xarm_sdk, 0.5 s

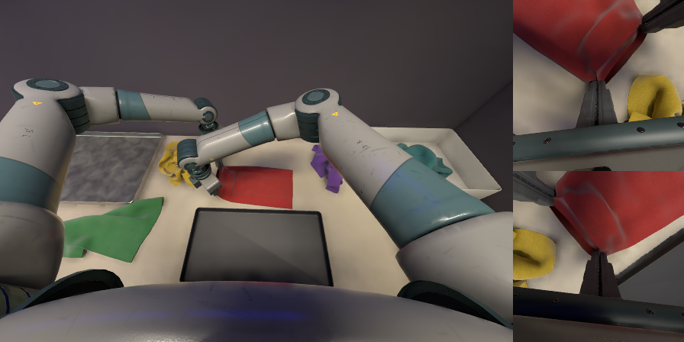R 465 178 37, 10 -4 -99, -74 -68 -4, 2. L 598 180 35, -11 -4 -99, -73 68 5, 2. Base. Camera 128 3 680, 56 2 -83, 3 -100 0
right.set_servo_cartesian([464.6, 178.2, 36.6, -177.6, -5.7, -47.7])
right.set_gripper_position(14)
left.set_servo_cartesian([598.5, 179.5, 34.5, 177.1, -6.1, -132.6])
left.set_gripper_position(14)
base.move(0.0, 0.0, 0.0)

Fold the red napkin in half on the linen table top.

right.set_servo_cartesian([465.6, 187.8, 23.6, -179.3, -7.5, -45.1])
right.set_gripper_position(0)
left.set_servo_cartesian([601.7, 190.3, 20.9, 179.4, -7.9, -135.1])
left.set_gripper_position(19)
base.move(-0.1, 0.0, 0.0)
